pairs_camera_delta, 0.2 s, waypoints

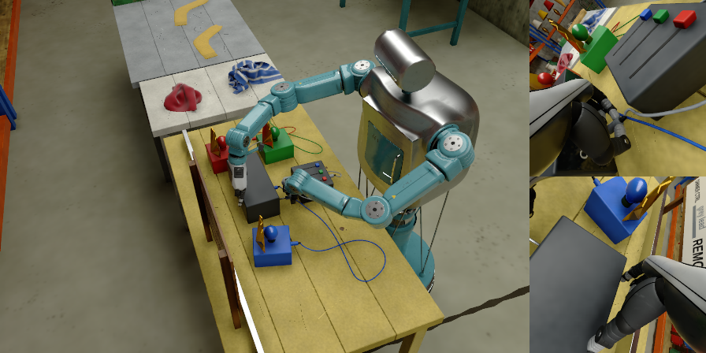R -92 48 1721, -8 42 91, 1 91 -42, 72, tips 15 -12 123, 15 105 124, 6 44 74. L 96 86 1776, -1 72 69, 32 66 -68, 2, tips 17 -34 106, 18 -57 107, 6 -45 63. Base. Camera 2159, -6 -70 -71

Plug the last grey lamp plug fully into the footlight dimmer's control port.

R: position x=+0 y=+0 z=+0 grip=+1 thumb thumb_x=+0 thumb_y=+0 thumb_z=+0 index index_x=+0 index_y=+0 index_z=+0 middle middle_x=+0 middle_y=+0 middle_z=+0 | L: position x=-8 y=+1 z=-1 rotation rx=+0.3 ry=-0.2 rz=-0.4 grip=-2 thumb thumb_x=+2 thumb_y=-9 thumb_z=-4 index index_x=+1 index_y=+8 index_z=-4 middle middle_x=+0 middle_y=+0 middle_z=+0 | base forward=+0 left=+0 turn_left=+0.0
